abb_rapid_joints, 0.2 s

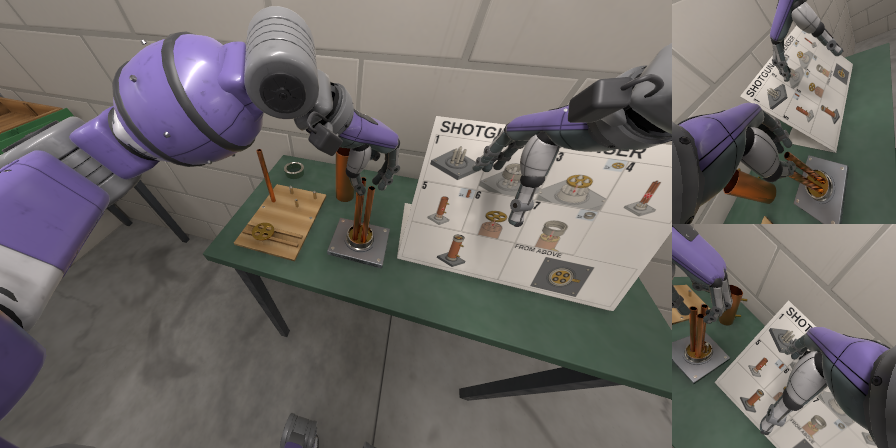R joints 126 55 -80 125 -108 80 -124, 487 -131 232, 0 0 -100, 97 26 0, 96, tips 15 -12 123, 21 106 124, 4 106 125, -13 107 122. L joints 102 46 -60 124 68 -74 28, 480 55 199, 8 -4 -100, -70 70 -9, 20, tips 15 -29 124, 24 -65 125, 6 -65 125, -10 -41 66. Torso joints 395. Head 17 50. Camera 172 23 451, 62 19 -76, 29 -96 0
T_ROB_R: MoveAbsJ [126.2,54.9,-79.8,124.7,-107.8,79.6,-123.9], vmax, fine, tool0;
T_ROB_R: g_MoveTo 96.0;
T_ROB_R: Set_thumb [15.0,-12.0,123.1];
T_ROB_R: Set_index [21.1,105.7,124.2];
T_ROB_R: Set_middle [4.0,106.2,125.3];
T_ROB_R: Set_ring [-12.5,106.7,121.6];
T_ROB_L: MoveAbsJ [102.1,46.0,-60.5,123.8,68.2,-74.1,28.2], vmax, fine, tool0;
T_ROB_L: g_MoveTo 20.4;
T_ROB_L: Set_thumb [14.9,-29.2,123.9];
T_ROB_L: Set_index [24.2,-64.6,125.1];
T_ROB_L: Set_middle [6.3,-64.6,125.4];
T_ROB_L: Set_ring [-10.0,-40.6,65.8];
Set_torso [395.2];
Set_head [17.1,49.7];

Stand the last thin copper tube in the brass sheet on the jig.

T_ROB_R: MoveAbsJ [126.3,54.8,-79.8,124.7,-107.7,79.7,-123.9], vmax, fine, tool0;
T_ROB_R: Set_thumb [14.9,-11.9,123.1];
T_ROB_L: MoveAbsJ [105.1,49.7,-57.0,121.0,76.0,-75.3,22.7], vmax, fine, tool0;
T_ROB_L: g_MoveTo 20.6;
T_ROB_L: Set_thumb [14.8,-29.3,123.9];
T_ROB_L: Set_index [24.1,-65.4,125.1];
T_ROB_L: Set_middle [6.3,-64.9,125.5];
T_ROB_L: Set_ring [-10.0,-40.6,65.4];
